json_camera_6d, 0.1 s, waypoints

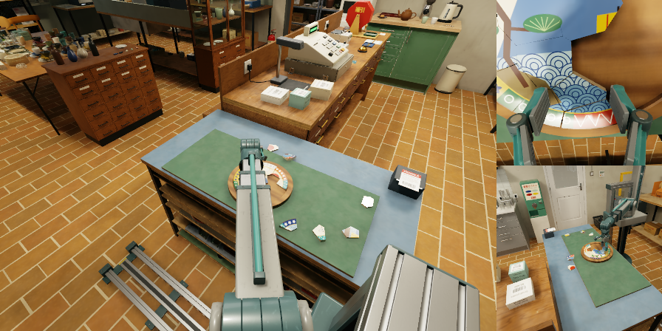R 8 101 1003, 0 73 68, 80 40 -44, 67. Base. Camera 1601, 0 -74 -68
{"arm": {"position": [0.008, 0.101, 1.003], "rotation": [0.595, -0.547, 0.589, 0.804, 0.405, -0.437], "gripper": 0.067}, "base": [0.000, 0.000, 0.000]}

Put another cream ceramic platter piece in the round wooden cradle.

{"arm": {"position": [0.009, 0.089, 0.993], "rotation": [0.604, -0.540, 0.586, 0.797, 0.413, -0.441], "gripper": 0.067}, "base": [0.000, 0.000, 0.000]}
